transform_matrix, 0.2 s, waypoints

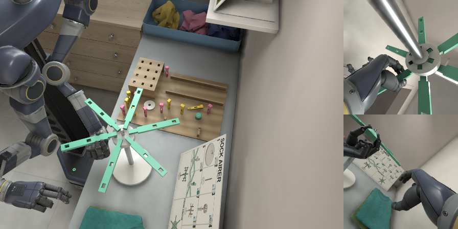R 255 -476 1047, 59 -2 -81, 79 21 57, 70, tips 15 4 125, 24 89 126, 6 89 125, -10 40 66, -21 39 60. L 320 -269 1103, 3 -2 100, -52 85 3, 16, tips 16 -29 124, 24 -60 126, 7 -61 125, -10 -43 56, -22 -42 51. Base. Camera 623 -575 1893, -10 50 -86, 97 25 3
right matrix: -0.157 0.795 0.586 0.255 0.978 0.210 -0.022 -0.476 -0.141 0.569 -0.810 1.047; gripper: 0.070; thumb: 0.015 0.004 0.125; index: 0.024 0.089 0.126; middle: 0.006 0.089 0.125; ring: -0.010 0.040 0.066; little: -0.021 0.039 0.060
left matrix: 0.853 -0.520 0.034 0.320 0.521 0.854 -0.018 -0.269 -0.020 0.033 0.999 1.103; gripper: 0.016; thumb: 0.016 -0.029 0.124; index: 0.024 -0.060 0.126; middle: 0.007 -0.061 0.125; ring: -0.010 -0.043 0.056; little: -0.022 -0.042 0.051
base: 0.000 0.000 0.000

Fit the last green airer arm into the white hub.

right matrix: -0.157 0.795 0.586 0.255 0.977 0.210 -0.023 -0.476 -0.141 0.569 -0.810 1.046; gripper: 0.071; ring: -0.010 0.041 0.066
left matrix: 0.853 -0.520 0.035 0.319 0.521 0.853 -0.018 -0.269 -0.021 0.033 0.999 1.098; gripper: 0.001; thumb: 0.018 -0.051 0.117; index: 0.021 -0.047 0.120; middle: 0.005 -0.050 0.120; ring: -0.011 -0.043 0.056; little: -0.021 -0.041 0.051
